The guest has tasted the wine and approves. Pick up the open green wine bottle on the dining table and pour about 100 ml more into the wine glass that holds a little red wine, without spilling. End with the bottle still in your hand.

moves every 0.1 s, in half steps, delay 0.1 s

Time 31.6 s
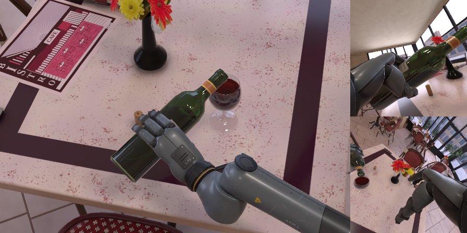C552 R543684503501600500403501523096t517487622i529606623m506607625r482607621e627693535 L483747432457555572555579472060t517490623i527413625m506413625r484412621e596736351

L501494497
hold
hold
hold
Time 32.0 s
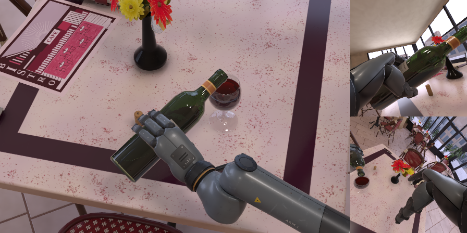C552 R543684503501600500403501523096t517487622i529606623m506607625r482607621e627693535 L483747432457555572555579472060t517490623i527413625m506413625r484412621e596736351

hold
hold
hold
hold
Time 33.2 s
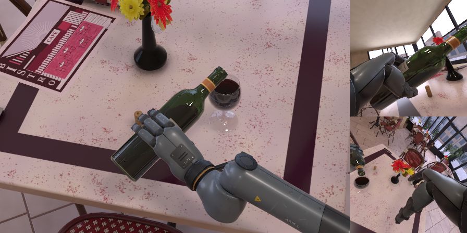C552 R543684503501600500403501523096t517487622i529606623m506607625r482607621e627693535 L483746432459555573558577474060t517490623i527413625m506413625r484412621e595736351

L502482506511500488500e492494494
L502480506512500485500e494494494
L504480505512500485500e494494494
L505480507514500485500e494494496
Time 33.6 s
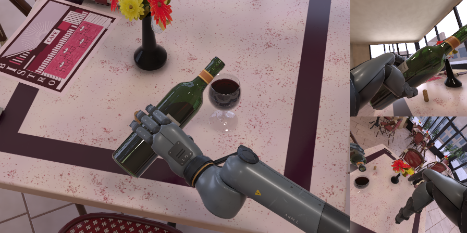C552 R543684503501600500403501523096t517487622i529606623m506607625r482607621e627693535 L483743434465552578565573481060t517490623i527413625m506413625r484412621e594735350

L503480508515500482500e495496498
L503480508515500482500e496498501
L502480506515500482500e499500504
L502480506517500481500e501502508
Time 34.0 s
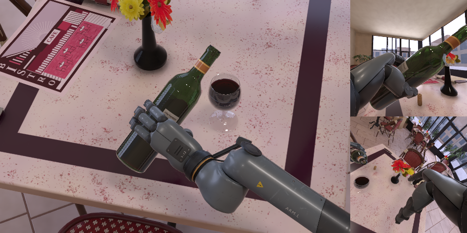C552 R543684503501600500403501523096t517487622i529606623m506607625r482607621e627693535 L484740436471547584575566489060t517490623i527413625m506413625r484412621e593734349

L504482505518500479500e504506511
L504482505518500479500e505508515
L502484506518500479500e506508517
L502486506518500479500e506508517
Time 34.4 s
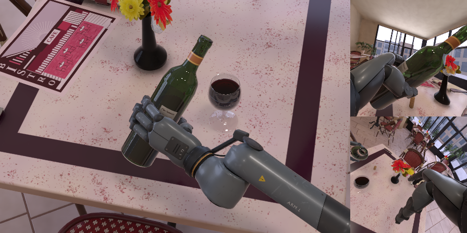C552 R543684503501600500403501523096t517487622i529606623m506607625r482607621e627693535 L484736438478538590584554498060t516490623i527413625m506413625r484411621e594735352

L501488504518498479500e506508517
L504490505516500480500e508508516
L503490503516500480500
L503490501516500480500
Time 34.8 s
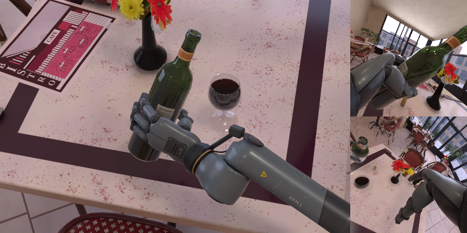C552 R543684503501600500403501523096t517487622i529606623m506607625r482607621e627693535 L485734439484528595592539505060t516490623i527413625m506413625r484411621e595737356

L503492501517500481500
L503494501517500481500
L501496502515500482500
L501496504513500483500
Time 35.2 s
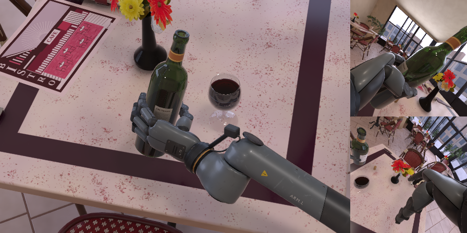C552 R543684503501600500403501523096t517487622i529606623m506607625r482607621e627693535 L485733440487517598597523509060t515490623i527413625m506413625r484411621e596738359

L503494501514498485500t507457489
L504496501512498485500
L503496501511500488500
L502496499509500490500
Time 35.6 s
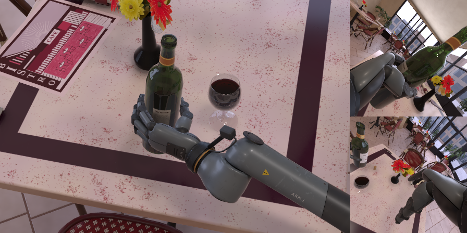C552 R543684503501600500403501523096t517487622i529606623m506607625r482607621e627693535 L485733441488508599599509511060t515490623i527413625m506413625r484411621e598740362

L502498499507500491500
L502498499506500492500
L503496501504500494500
hold
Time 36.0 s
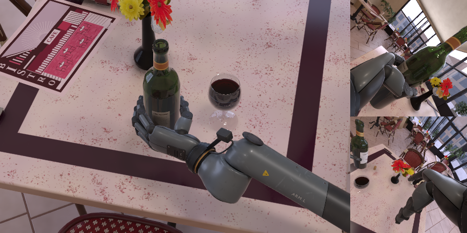C552 R543684503501600500403501523096t517487622i529606623m506607625r482607621e627693535 L485734441488502599599501512060t515490623i527413625m506413625r484411621e599740364

hold
L502496499500500500500t508457489i498524497r500506500
hold
L502494499
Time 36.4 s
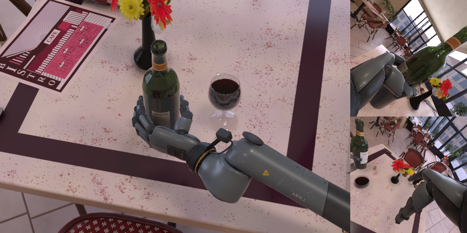C552 R543684503501600500403501523096t517487622i529606623m506607625r482607621e627693535 L485734441488500599599500512060t516490623i527413625m506413625r484411621e599740364

hold
hold
hold
hold
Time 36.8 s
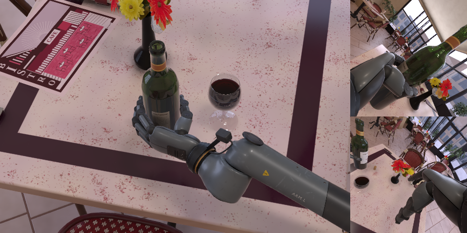C552 R543684503501600500403501523096t517487622i529606623m506607625r482607621e627693535 L485734441488500599599500512060t517490623i527413625m506413625r484411621e599740364

hold
hold
hold
hold
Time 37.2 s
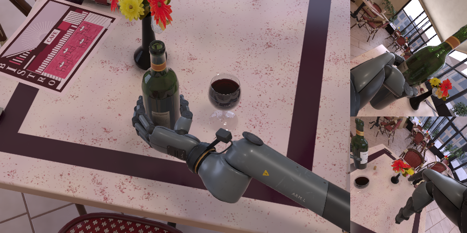C552 R543684503501600500403501523096t517487622i529606623m506607625r482607621e627693535 L485733441488500599599500512060t517490623i527413625m506413625r484411621e599740364

hold
hold
hold
hold
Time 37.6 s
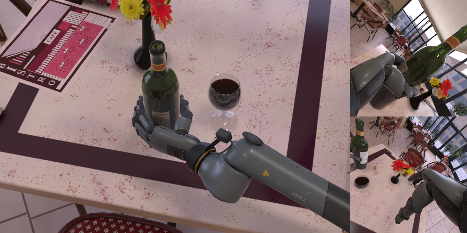C552 R543684503501600500403501523096t517487622i529606623m506607625r482607621e627693535 L485733441488500599599500512060t517490623i527413625m506413625r484411621e599740364

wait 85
Lt508457489
hold
hold
hold
hold
hold
hold
hold
hold
Lt505457489
hold
hold
hold
hold
hold
hold
hold
hold
hold
hold
hold
hold
hold
hold
hold
hold
hold
hold
hold
hold
hold
hold
hold
hold
hold
hold
hold
hold
hold
hold
hold
hold
hold
hold
hold
Lt505457489m500516497
done
